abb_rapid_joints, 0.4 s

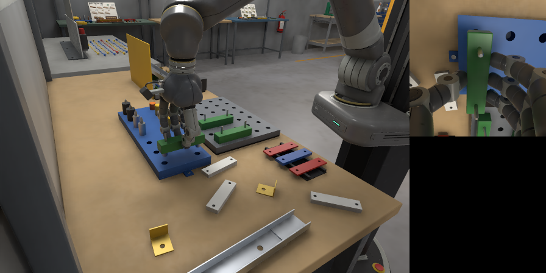R joints -23 35 -9 84 -17 72 60, 656 164 953, 2 -4 -100, 40 -92 4, 24, tips 0 -25 175, 30 22 178, 0 22 178, -30 22 177. Torso joints 699. Base. Camera 677 758 1282, -12 -87 -48, -99 12 3
MoveAbsJ [-22.7,34.7,-9.0,84.0,-16.9,72.1,60.3], vmax, fine, tool0;
g_MoveTo 24.2;
Set_thumb [0.0,-25.0,175.1];
Set_index [30.3,22.4,177.7];
Set_middle [0.0,22.4,177.6];
Set_ring [-30.3,22.4,177.4];
Set_torso [699.0];
Set_base [0.0,0.0,0.0];

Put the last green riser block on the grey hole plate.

MoveAbsJ [-17.4,28.9,-10.5,87.6,-17.9,74.7,52.5], vmax, fine, tool0;
g_MoveTo 9.4;
Set_thumb [0.0,-2.6,166.1];
Set_index [30.3,11.0,173.8];
Set_middle [0.0,11.4,173.6];
Set_ring [-30.3,11.4,173.4];
Set_base [-0.3,0.0,0.0];
